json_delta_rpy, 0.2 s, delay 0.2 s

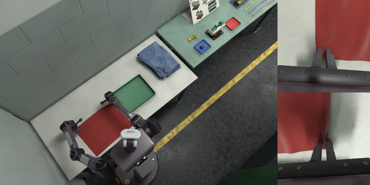R 588 -163 14, 0 0 -100, 100 3 0, 10. L 578 250 14, 1 0 -100, -100 -3 -1, 10. Base. Camera -140 115 2206, 27 -24 -93, -64 -77 1

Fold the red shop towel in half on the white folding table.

{"right": {"position": {"x": -0.4, "y": 0.0, "z": 1.2}, "grip": 0.05}, "left": {"position": {"x": 0.2, "y": 0.0, "z": 2.1}, "grip": 0.05}}
